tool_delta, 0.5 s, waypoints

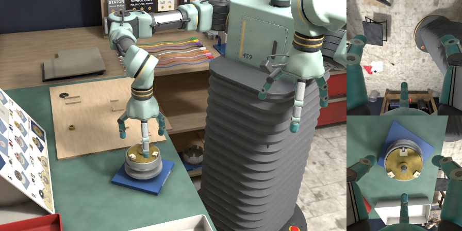R -75 685 929, 0 100 0, 94 0 -34, 114, tips 0 -65 147, 56 33 147, -57 33 147. L 288 468 769, 0 100 0, -73 0 68, 142, tips 0 82 147, 71 -41 147, -71 -41 147. Base. Camera 1601, 1 54 84, 100 -2 0

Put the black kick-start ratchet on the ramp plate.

R500500494500500500517t500489501i510505501m490506501 L500500500500500500500
